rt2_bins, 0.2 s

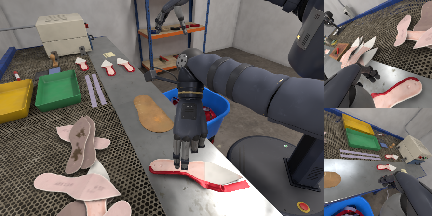R 601 12 267, 0 0 -100, 100 0 0, 96, tips 15 -12 123, 21 106 124, 4 106 125, -13 107 122, -28 104 102. L 445 462 81, 0 0 -100, 19 -98 0, 73, tips 15 -3 125, 23 -91 126, 6 -91 125, -10 -40 66, -22 -39 59. Camera 381 769 447, 28 -76 -59, -95 -32 -4

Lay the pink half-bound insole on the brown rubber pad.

0 128 128 128 128 128 128 0 128 128 128 128 128 128 128 128 128 128 128 128 128 128 128 128 128 123 128 128 128 70 128 124 128 128 130 129 128 130 128 128 128 128 128 128 128
